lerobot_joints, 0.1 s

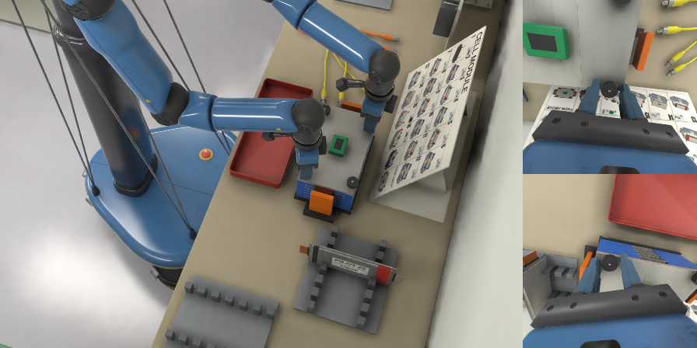R joints -6 13 92 0 -105 -16, 511 -173 124, 0 0 -100, -36 93 0, 37. L joints -21 45 40 0 -84 16, 636 6 123, 0 1 -100, 9 100 1, 37. Torso joints 802. Base. Camera 704 -1035 1677, -16 46 -87, 95 31 -2
{"right_j1.pos": -5.7, "right_j2.pos": 12.8, "right_j3.pos": 92.2, "right_j4.pos": 0.0, "right_j5.pos": -105.0, "right_j6.pos": -15.7, "right_grip.pos": 39, "left_j1.pos": -20.9, "left_j2.pos": 44.5, "left_j3.pos": 40.0, "left_j4.pos": -0.4, "left_j5.pos": -84.4, "left_j6.pos": 16.0, "left_grip.pos": 39, "t1.pos": 802.0, "forward.pos": 0.0, "left.pos": 0.0, "turn_left.pos": 0.0}

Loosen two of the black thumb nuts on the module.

{"right_j1.pos": -5.7, "right_j2.pos": 12.9, "right_j3.pos": 92.1, "right_j4.pos": 0.0, "right_j5.pos": -104.9, "right_j6.pos": 11.3, "right_grip.pos": 39, "left_j1.pos": -20.9, "left_j2.pos": 44.1, "left_j3.pos": 40.9, "left_j4.pos": -0.3, "left_j5.pos": -84.8, "left_j6.pos": -11.0, "left_grip.pos": 39, "t1.pos": 802.0, "forward.pos": 0.1, "left.pos": 0.1, "turn_left.pos": 0.0}
